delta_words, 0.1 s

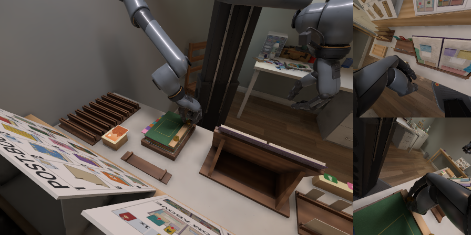R 82 430 512, 0 100 1, 100 0 4, 14, tips 16 32 123, 25 61 125, 6 64 124, -14 42 56. L 385 242 409, -12 90 43, -42 -44 79, 10, tips 17 -33 124, 25 -60 124, 6 -61 125, -14 -61 121. Base. Camera 513, 5 64 77, 100 -8 0

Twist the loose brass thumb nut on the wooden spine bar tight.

R right 2 near 1 cw 23 close 14t501509498i500497499m500497499r500500500 L right 0 tipaway 0 open 1t500500500i500500500m500501499r500500500 B500500500
